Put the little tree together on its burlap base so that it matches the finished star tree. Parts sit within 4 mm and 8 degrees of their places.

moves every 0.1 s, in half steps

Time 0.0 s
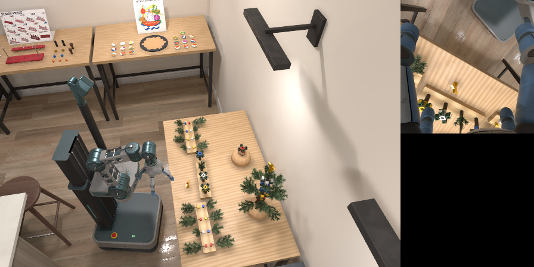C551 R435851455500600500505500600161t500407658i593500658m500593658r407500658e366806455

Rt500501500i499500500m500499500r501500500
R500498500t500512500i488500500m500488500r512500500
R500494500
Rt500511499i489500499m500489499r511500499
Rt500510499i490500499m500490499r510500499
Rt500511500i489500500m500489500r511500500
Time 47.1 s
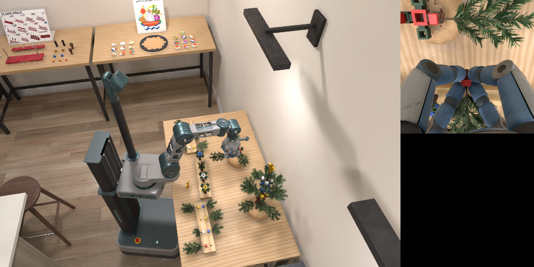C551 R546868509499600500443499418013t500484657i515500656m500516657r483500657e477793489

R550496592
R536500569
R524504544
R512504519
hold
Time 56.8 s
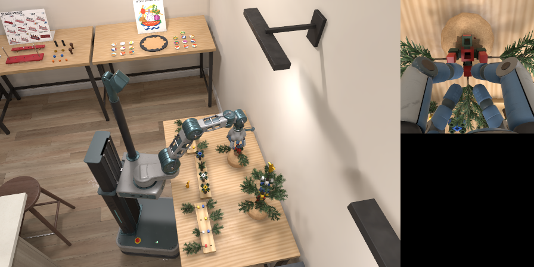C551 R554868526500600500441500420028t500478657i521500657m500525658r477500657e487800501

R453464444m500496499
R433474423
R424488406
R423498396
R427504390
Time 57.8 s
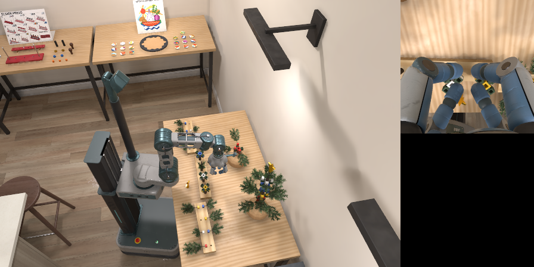C551 R522866474500600500441500419024t500478658i521500657m500521657r479500657e450788472

R450520384
R458520381
R464520377
R467524374
R469526374498498500500e502498452
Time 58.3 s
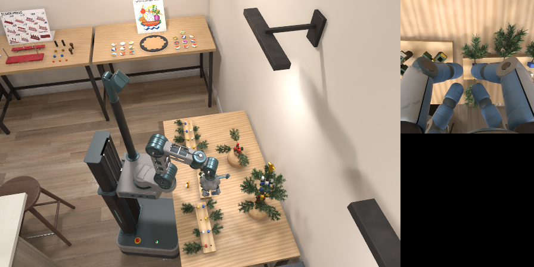C551 R511872442500600500441500419024t500478658i521500657m500521657r479500657e444788463

R474526378
R478524377
R483522373500500500500
R489524370500498500500
R493530372
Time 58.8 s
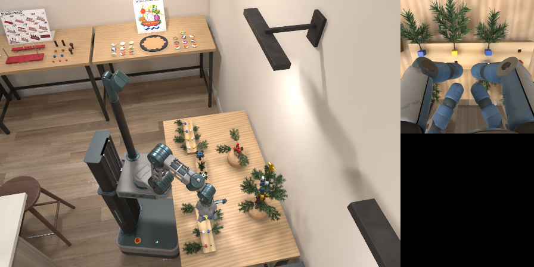C551 R505879408500600500443500418024t500478658i521500657m500521657r479500657e450789447

R500536380
R503542387498498500500
R504544403
R502540434
R503530464
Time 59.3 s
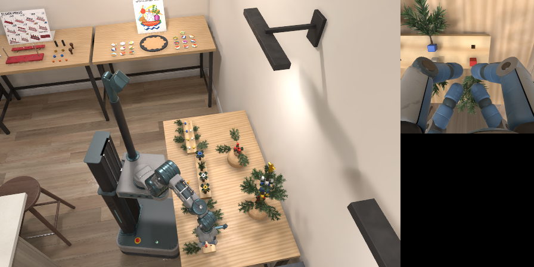C551 R505889381499600501444500417024t500478658i521500657m500521657r479500657e459795428

R503514488
R502504498498500498500
R500498502
hold
R502508502
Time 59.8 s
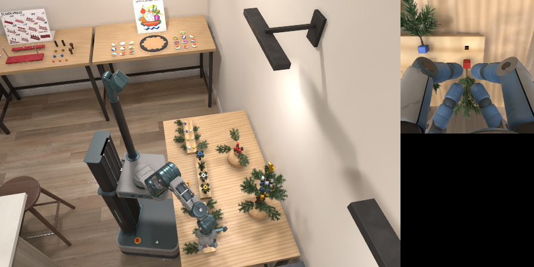C551 R505891379500600500444500417024t500478658i521500657m500521657r479500657e460796427

R504530502
R504546502
R504550502
R504544502
R502532500
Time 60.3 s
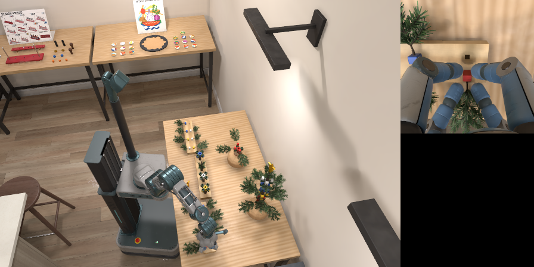C551 R506902379500600500444500417024t500478658i521500657m500521657r479500657e464799424

R500518500
hold
hold
R500500500
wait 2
R498502498
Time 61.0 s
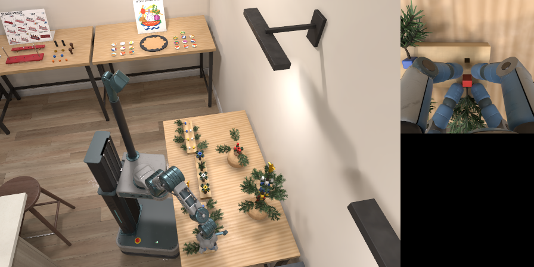C551 R506904379500600499444499417024t500478658i521500657m500521657r479500657e464799423

R496504498
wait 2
R500500500
hold
Rt500506500i496500500m500495500r505500500
hold
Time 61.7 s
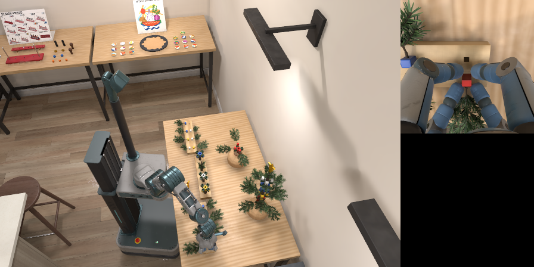C551 R506905379500600499444499417019t500481658i519500657m500519657r480500658e464799423

Rt500506499i496500500r505500500
Rt500506500i495500500m500499500r500500499
R500494500t500501499r499500499
R500482498t500502499i499500500m500497499r503500499
R500468500t500505497i494500497m500491496r510500497
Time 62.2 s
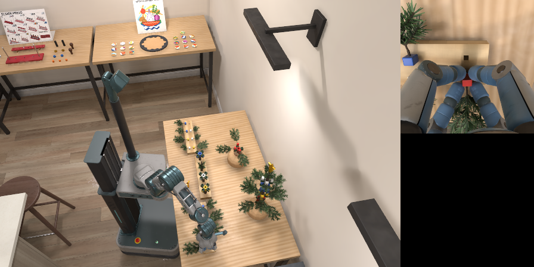C551 R506902379500600499444499417016t500484658i516500658m500519658r481500658e463799423

R501452506500498500500t500508496i490500494m500486493r515500494
R502438522500488500500t500509496i489500494m500486493e474480526
R500430550500474500500i489500494m500486493r514500493
R498428576500460500500t500509495i488500493m500484492r516500492
R502434598500448502500t500510495i486500492m500482491r517500491
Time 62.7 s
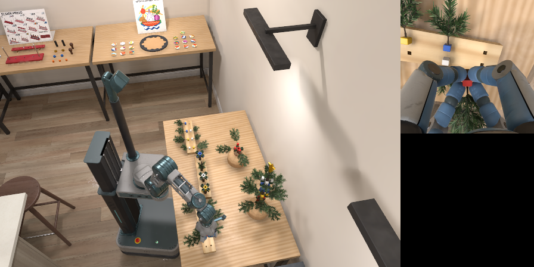C551 R506885391501600499464499407013t500486657i515500657m500517658r483500658e456792433

R507446608502442502500m500482490r518500490
R512456613502438502500
R516462617502436502500
R520464623500436502500
R524464624500434502500e477496536
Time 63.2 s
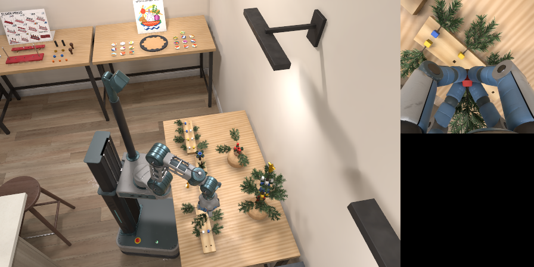C551 R510874422501600498520498402013t500486657i515500657m500517657r483500657e447788450

R526462620502432502500
R528464616502432502500
R534470618502432502500
R536476619502432502500
R540482617502432502500
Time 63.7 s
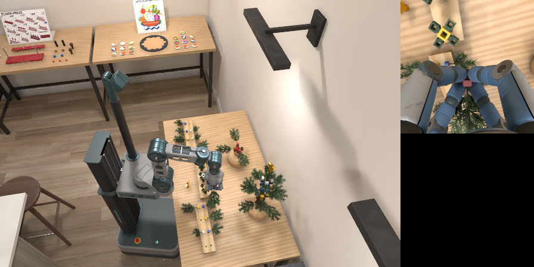C551 R518865453500600499574499433013t500486657i515500657m500517657r483500657e446788457

R546484615502432500500
R550484614500432500500
R554482612500432500500
R554482612502430500500
R558486612502430500500i486501492m499482491r517501491
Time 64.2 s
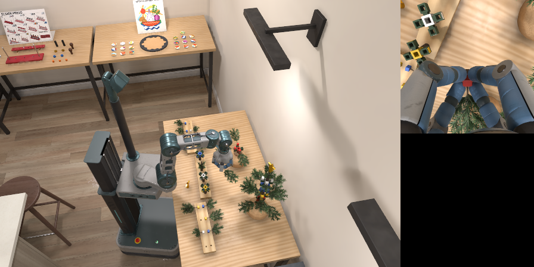C551 R531861483500600500600500490013t500486657i515500657m500517657r483500657e460789466

R563490609500432500500
R571496606500434500500i486501492m499482491r517501491
R573500600502434498500i486501492m499482490r518501491
R574504594502432498500i486501492m499482490r518501491
R580508592500434498500i486501492m499482490r518501491
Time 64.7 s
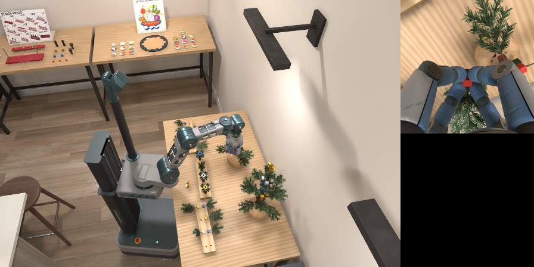C551 R550860510499600500586501551013t500486657i515500656m500517658r483500658e481796482

R584518589500436498500i486502492m499482490r518502490
R579530582502442498500i486502492m499482490r518502490
R564536565502454498500i486502492m499482490r518502490
R542536541502472498500i486502493m499482490r517502491
R524530520502486498500i486502493m499482490r517502491e523532512
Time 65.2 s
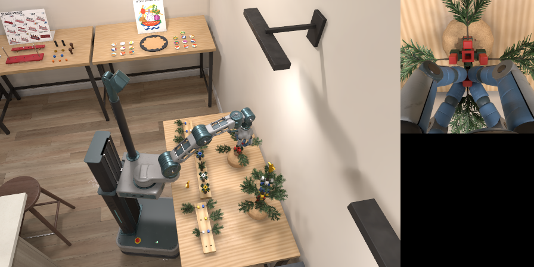C551 R566868528499600500558501581013t500486657i515500656m500517658r483500658e500813500

Rt500508496i488502494m498483492r516502492e510516499
R504504498t500506497i491502495m499486493r513502493
R500500500i491502495m499486493r513502493
Ri491502495m499485492r513502493
Ri491502495m499485492r513502493
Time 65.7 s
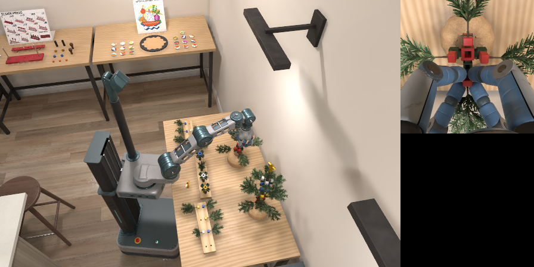C551 R567869528500600500558500582013t500486657i515500656m500518658r483500657e501815500

Ri491502495m499485492r513502493
R496500502i491502495m499485492r513502493
R496502502500502500500i491502495m498485492r513502493
Ri491502496m498485492r513502493
Ri491502496m498485492r513502493
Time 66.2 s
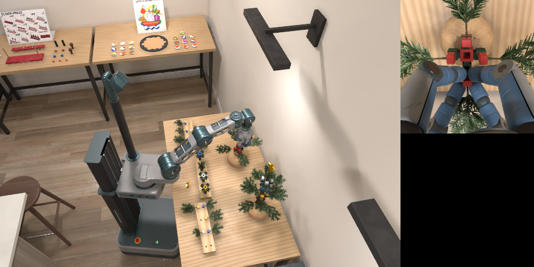C551 R567870528500600500558500581013t500486657i515500656m500518657r483500657e501815500

Ri491502496m498485492r513502493
Ri491502496m498485492r513502494
Ri491502496m498485492r513502494
R498502500500502500500i491502496m498485492r513502494e501502492
R498504498i491502495m498484492r514502493e503504492
R500504498i491502495m498484492r514502493e504504496
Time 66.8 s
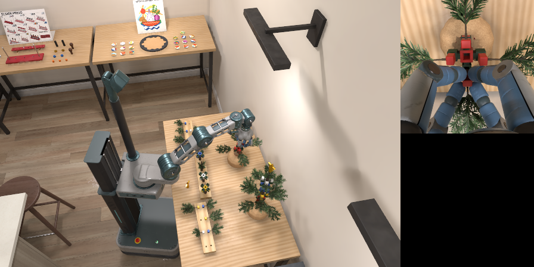C551 R566870528500600500559500581013t500486657i515500657m500518657r483500657e501815499

R500504500i491502496m498484492r514502493e504506498
R498504502t500506497i491502496m498484492r514502493e503502494
R498506498i491502496m498484492r514502493e503502492
R500506496i491502496m498484492r514502494e504504496
R500508500i491503496m498484492r514502494e503506494
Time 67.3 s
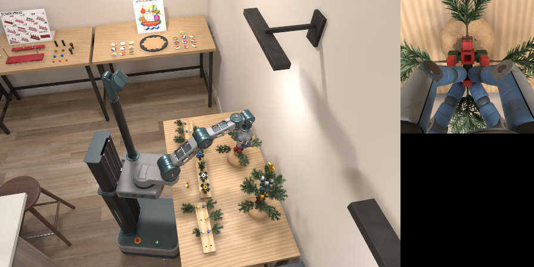C551 R566872528500600500559500581013t500485657i515500657m500517657r483500657e501816498

R498508500i491503496m498484492r514503494e504506496
R498508498i491503496m498484492r514503493e505506492
R498510500i491503496m498484492r514503493e504506496
R500498500t500507497i489503495m498483491r515503492e500500502
Ri488503494m498482491r516503492
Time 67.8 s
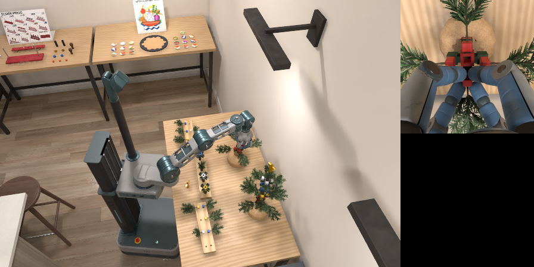C551 R566873528500600500559500581013t500485657i515500657m500517657r483500658e502818497

Ri489503494m498482491r516503492
Ri489503494m498482490r516503491
R500500498i489503494m498483491r516503491
Ri489503494m498483491r516503491
R498496498i489503494m498483491r516503491
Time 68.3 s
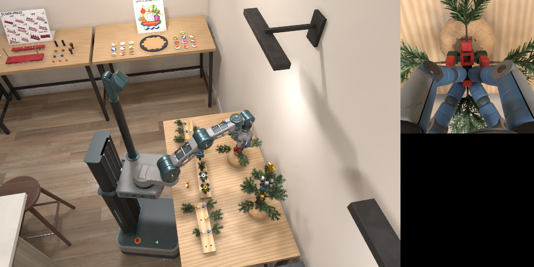C551 R566872528500600500559500581013t500485657i515500657m500517657r483500658e502817497

R500488498i488503494m498483491r516503492
R498480498498500502500i488503494m498483491r517503491
R498484500i488503493m498482490r517503491
R500496500500500500500i488503493m498482490r517503491
Ri488503494m498482491r516503492
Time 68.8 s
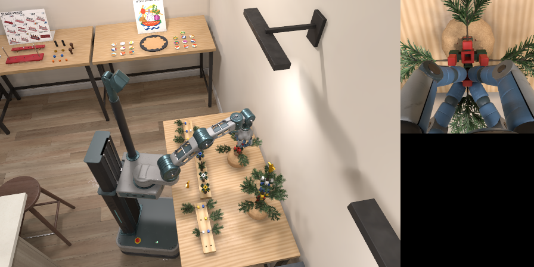C551 R566870528500600500559501581013t500485657i515500657m500517657r483500658e502817498

Ri488503494m498483490r516503491
Ri489503494m498483491r516503491
R502502502i488503494m498483491r517503491
R504504504i488503494m498483491r517503491
R504506504i488503494m498483491r516503491
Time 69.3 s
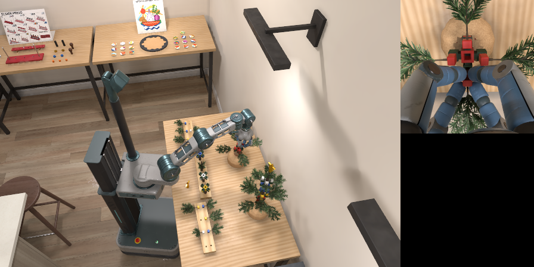C551 R566870528500600500559500581013t500485657i515500657m500517657r483500657e502817498

R502508502i488503494m498483491r516503492
R500506498502500498500i488503494m498483491r516503491
R500506498i489503494m498483491r517503491
R500506498i489503494m498483491r517503491
R500508500i489503494m498483490r516503491
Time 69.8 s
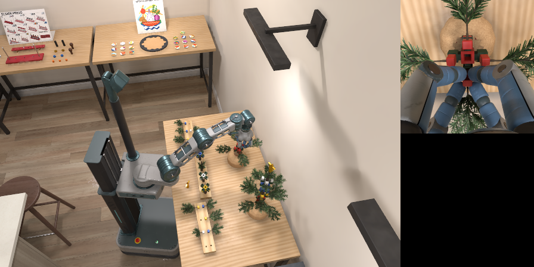C551 R567872528501600500559499581013t500485657i515500657m500517657r483500657e502817498

R498508500i489503494m498482490r516503491
R498508500i489503494m498482490r517503491
R500508498i489503494m498483491r517503491e498492502
R498508500i489503495m498483491r516503492e496486504
Ri489503494m498483491r516503491e498490502
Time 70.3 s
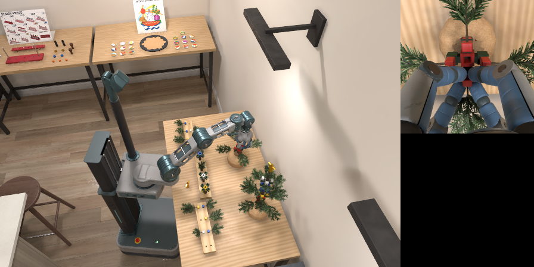C551 R566874528501600500559499581013t500486657i515500656m500517657r483500657e501816497

Rt499508496i488503494m498482490r517503491
R500498500i487504494m498481490r518504491
Ri487504494m498481490r518504491
Ri487504494m498481490r518504491
Ri487504493m498481490r518504490
Ri487504493m498481490r518504490
Ri487504493m498481490r518504491
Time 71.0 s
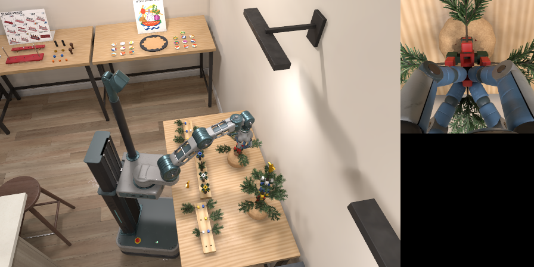C551 R566874528501600500559499581013t500486657i515500657m500517657r483500658e501816497

Ri487504493m498481490r518504491
Ri487504493m498481489r518504490
Ri487504493m498481489r518504490
R500502498500500502500i487504493m498481489r518504490
R500504498i487504493m498481489r518504490e500492504
R500504498i487504493m498481490r518504491e499490506
Ri488504493m498481489r518504490e498496502
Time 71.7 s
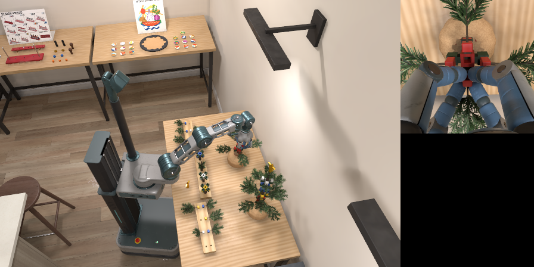C551 R566874528500600501559500581013t500486657i515500657m500517657r483500658e501814498

Ri488504493m498481489r518504490
R500500500i488504493m498481489r518504490
Ri488504494m498481490r518504491
Ri488504494m498481490r518504491
Ri488504494m498481490r518504491
Ri488504494m498481490r518504491
Rt500505498i491503496m498485493r514503493
Rt500502499i497501499m499495498r505501498
R502500500t500499500i501500500m500501500r499500500
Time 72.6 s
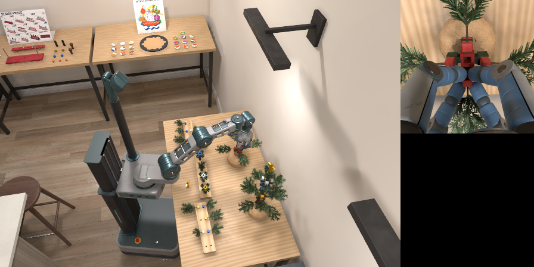C551 R566874528500600500559500581014t500486657i515500657m500518658r483500658e501814498

R502498500t500497500i503500500m500503500r497500500
Rt500495500i505500500m500504500r496500500
R500494500t500496500i504500500m500503499r497500499
R500488500i504500500m500501499
R500482500t500497501i504500501m500499500
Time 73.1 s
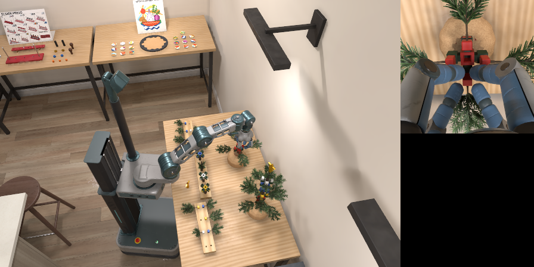C551 R567873528500600500559500581022t500481657i519500656m500522657r478500658e501814499

R498480500t500497500i501500500
R498486500t500498500i501500501r501500500
R500494500
hold
hold
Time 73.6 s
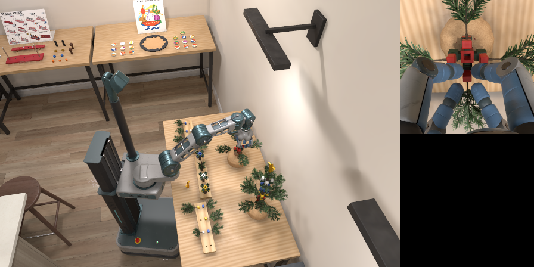C551 R566870528500600500559500581023t500479657i521500657m500521658r479500657e500812501

R502498500t500504500i495500500m500495500r505500500
R508498499
R510500501t500504500i495500500m500495500r505500500e502504526
R508500501i499500500m500498500r502500500e501506530
R504502504t500503499i495500498m500494498r505500498e496502520
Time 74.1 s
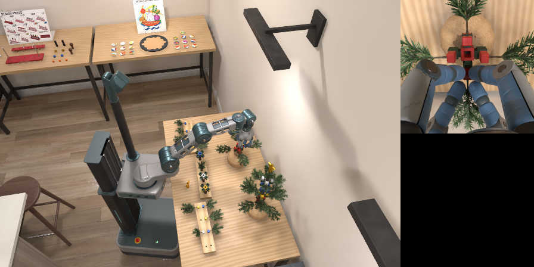C551 R567870528500600500559500581014t500483657i516500657m500516658r484500657e500813505

R504504500t500501500i499500500m500499500r501500500e499500510
R500506502t500503498i494500497m500493497r506500497e497496506
R498506500t500507496i489500494m500489494r511500494
R498508498t500503498i494500497m500494497r506500497
R500512498
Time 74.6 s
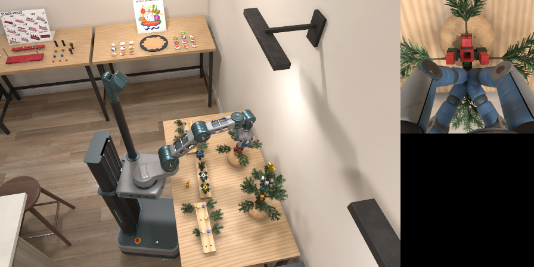C551 R567871528500600501559499581004t500488655i511500655m500511655r489500655e499811506

R500516498t500501500i495500498m500495498r504500498
Rt500502499i494500497m500494497r506500497
R502502500500500500500t500503499i493500497m500493497r507500497
R504498500t500504498i492500496m500492496r508500496
Rt500505498i491500495m500491495r509500495
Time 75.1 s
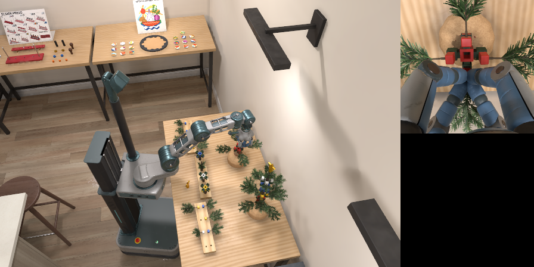C551 R567872528501600501559499581004t500488655i511500655m500511655r489500655e498811506

Ri490500495m500489494r510500495
Rt500505497i489500494m500488493r511500494
Rt500506497
R500500500500500502500t500505498i490500495m500490494r509500495
R498500498t500494503i506500503m500504502r496500503
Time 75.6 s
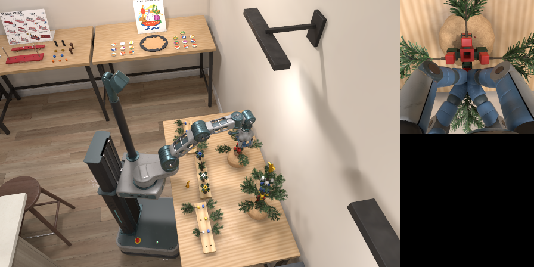C551 R567872528500600501559499581003t500489655i510500655m500510655r490500655e499811506

R496502498498500502500t500497502i501500501m500500501r499500501
R492502497t500497502i503500502m500503502r496500502
R500500500500500500500t500501500i499500500m500499500r501500500
Rt500504498i494500497m500494497r506500497
Rt500507497i490500495m500490495r510500495
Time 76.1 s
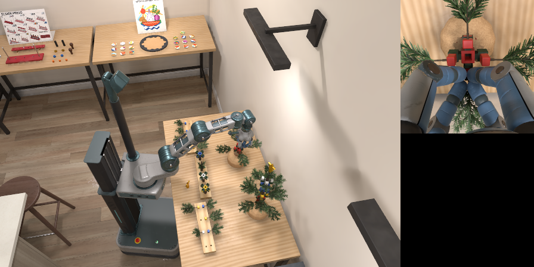C551 R567872528499600500559500581007t500486657i512500656m500512657r488500657e499811506

hold
Rt500504498r508500496
Rt500498502i504500502m500503502r496500502
hold
R498504500m500503501
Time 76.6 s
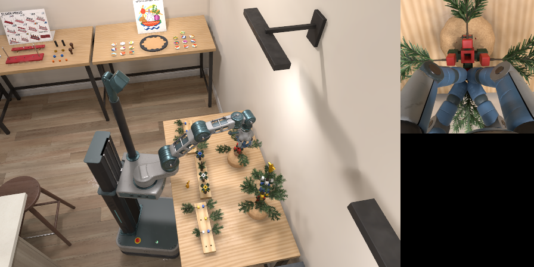C551 R567872528499600500559500581008t500486657i513500657m500513657r487500657e499811506

R498506500
R496506498
R496506498
R498504498
R500506500
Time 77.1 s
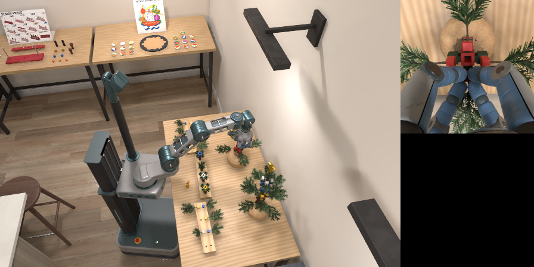C551 R566873528500600501559500581009t500486658i514500657m500514657r486500658e498810506

R500508500500500500500
hold
R498506500500500500500
Rm500501501
hold
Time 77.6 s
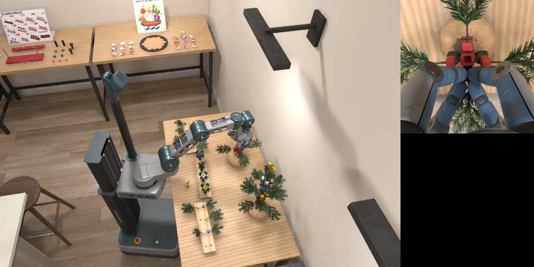C551 R566873528500600501559499581009t500486658i514500657m500514657r486500658e497810506

Rt500495500i505500501m500506502r495500500
R500502500t500493499i509500500m500510501r491500499
R500498500t500493500i510500500m500511501r492500500
R498492500i506500500m500510501r496500500
R496486500t500496501m500502500
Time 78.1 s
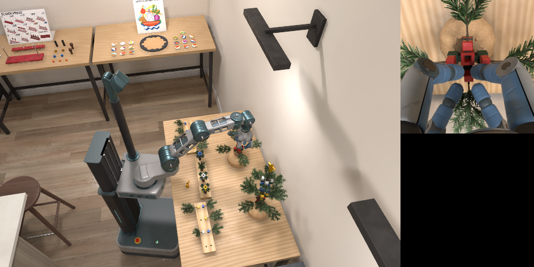C551 R566872528500600501559500581025t500480657i521500657m500524658r478500657e498810506

R498484500i503500501m500498499
R502482500t500499500i500500501
R496472498501500494500t500501500i499500500
R488462497505500486500i498500500m500499500
R482454496506500481500
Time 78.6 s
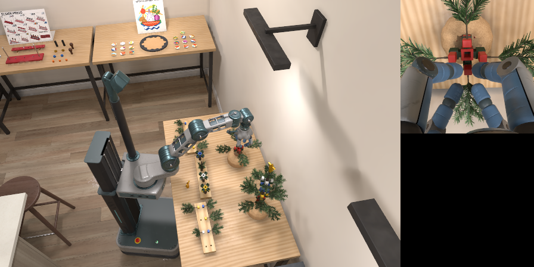C551 R565866528505600502559495581025t500478658i522500658m500522657r478500657e493805505

R484456495504500482500
R488458495504500482500
R488458497505500484500
R490470495503500490500
hold
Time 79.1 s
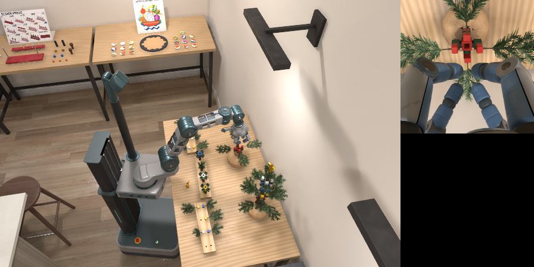C551 R562855526520598507557483580024t500479658i521500658m500522657r478500657e480796501

hold
hold
R500500500
B500500504
B500500517
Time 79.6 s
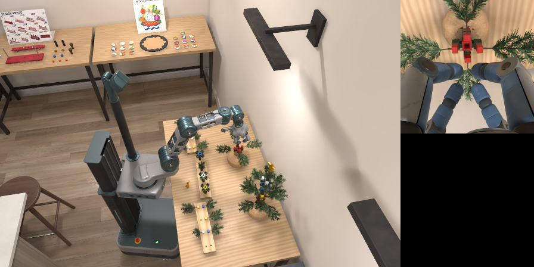C551 R562855527520598507557483580024t500479658i521500658m500522657r478500657e480796502

B500500536
R498498504 B500500550
R499500506 B500500555
B500500551
B500500538
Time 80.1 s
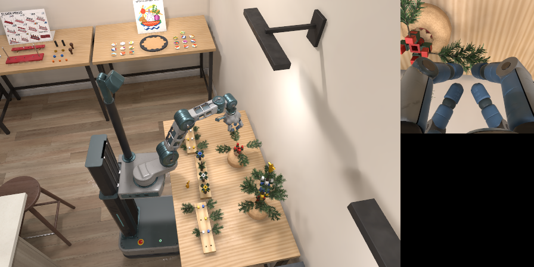C551 R551855556518598510543483589024t500479658i521500658m500522657r478500657e476796516

B500500519
R502500496
R503500494
hold
hold
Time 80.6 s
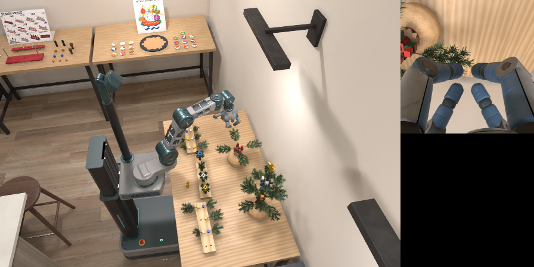C551 R549855560518598510540483590024t500479658i521500658m500522657r478500657e474796519

hold
R488494501498486500500
R472492502494470499500
R452500506490448497500
R435512511486428497500
